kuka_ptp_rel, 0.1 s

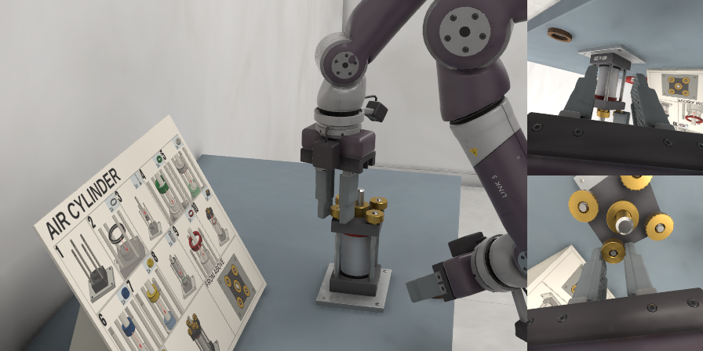R joints -26 56 23 61 0 41 -53, 506 31 142, -1 -1 -100, -98 19 1, 25. L joints 4 52 64 95 -32 -80 -20, 350 91 80, 66 -48 -58, 59 81 0, 42. Torso joints 889. Base. Camera 173 1162 633, 34 -87 -35, -93 -37 1

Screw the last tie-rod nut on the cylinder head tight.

R: PTP_REL {A1 0.17, A2 0.14, A3 -0.09, A4 -0.18, A5 -0.21, A6 0.10, A7 12.84}
R: GRIP(0.0)
